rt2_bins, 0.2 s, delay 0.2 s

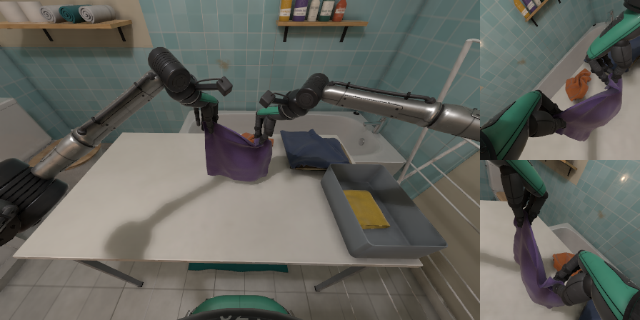R 545 -65 239, -8 18 -98, 90 43 1, 0, tips 14 37 124, 21 50 125, 6 52 126, -13 47 121, -28 49 109. L 544 88 279, -1 0 -100, -96 27 1, 0, tips 15 -45 125, 22 -53 127, 2 -50 126, -12 -47 122, -28 -49 110. Base. Head 0 41. Camera 109 0 574, 71 0 -70, 0 -100 0

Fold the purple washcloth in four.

0 124 128 116 128 128 128 255 128 128 128 128 128 128 128 128 128 128 128 128 128 128 128 123 128 118 128 128 128 255 128 128 128 128 128 128 128 128 128 128 128 128 128 128 128 128 128 128 128 128
